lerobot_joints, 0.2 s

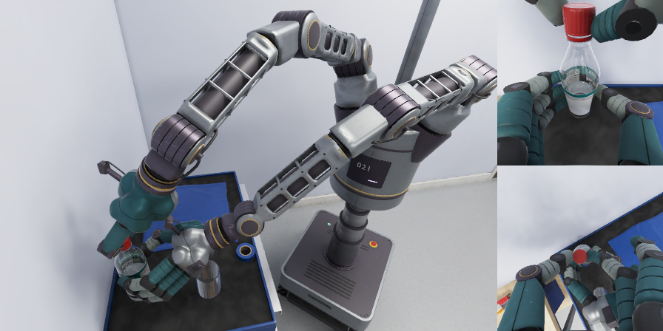R joints -3 64 -13 44 140 -59 -2, 1006 -414 246, 25 -44 -86, -95 -28 -13, 28, tips 0 -29 231, 37 125 232, 0 27 235, -37 138 227. L joints -20 89 1 51 133 15 -72, 1001 -412 102, 63 -64 -43, -71 -70 0, 65, tips 0 48 232, 37 -43 234, 0 -46 234, -37 -44 234. Torso joints 305. Camera 1224 85 834, -67 -42 -61, -55 84 2
{"right_j1.pos": -2.5, "right_j2.pos": 64.0, "right_j3.pos": -13.4, "right_j4.pos": 44.3, "right_j5.pos": 140.4, "right_j6.pos": -58.6, "right_j7.pos": -1.7, "right_grip.pos": 14, "right_thumb_x.pos": 0.0, "right_thumb_y.pos": -29.2, "right_thumb_z.pos": 231.1, "right_index_x.pos": 36.8, "right_index_y.pos": 124.7, "right_index_z.pos": 232.3, "right_middle_x.pos": 0.0, "right_middle_y.pos": 27.3, "right_middle_z.pos": 234.5, "right_ring_x.pos": -36.8, "right_ring_y.pos": 138.4, "right_ring_z.pos": 226.6, "left_j1.pos": -20.5, "left_j2.pos": 89.1, "left_j3.pos": 0.9, "left_j4.pos": 50.9, "left_j5.pos": 132.7, "left_j6.pos": 15.2, "left_j7.pos": -72.1, "left_grip.pos": 32, "left_thumb_x.pos": 0.0, "left_thumb_y.pos": 47.5, "left_thumb_z.pos": 231.8, "left_index_x.pos": 36.8, "left_index_y.pos": -42.7, "left_index_z.pos": 233.5, "left_middle_x.pos": 0.0, "left_middle_y.pos": -46.1, "left_middle_z.pos": 234.0, "left_ring_x.pos": -36.8, "left_ring_y.pos": -43.6, "left_ring_z.pos": 233.8, "t1.pos": 304.7}

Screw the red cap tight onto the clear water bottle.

{"right_j1.pos": -2.7, "right_j2.pos": 64.5, "right_j3.pos": -13.6, "right_j4.pos": 43.3, "right_j5.pos": 140.5, "right_j6.pos": -59.3, "right_j7.pos": -0.2, "right_grip.pos": 7, "right_thumb_x.pos": 0.0, "right_thumb_y.pos": -9.9, "right_thumb_z.pos": 224.0, "right_index_x.pos": 36.9, "right_index_y.pos": 124.6, "right_index_z.pos": 232.3, "right_middle_x.pos": 0.0, "right_middle_y.pos": -4.9, "right_middle_z.pos": 220.8, "right_ring_x.pos": -36.9, "right_ring_y.pos": 142.1, "right_ring_z.pos": 223.5, "left_j1.pos": -21.0, "left_j2.pos": 89.4, "left_j3.pos": 0.0, "left_j4.pos": 50.8, "left_j5.pos": 134.5, "left_j6.pos": 15.6, "left_j7.pos": -72.7, "left_grip.pos": 25, "left_thumb_x.pos": 0.0, "left_thumb_y.pos": 30.9, "left_thumb_z.pos": 228.3, "left_index_x.pos": 36.9, "left_index_y.pos": -34.0, "left_index_z.pos": 231.4, "left_middle_x.pos": 0.0, "left_middle_y.pos": -33.7, "left_middle_z.pos": 231.6, "left_ring_x.pos": -36.9, "left_ring_y.pos": -34.2, "left_ring_z.pos": 232.0, "t1.pos": 304.7}
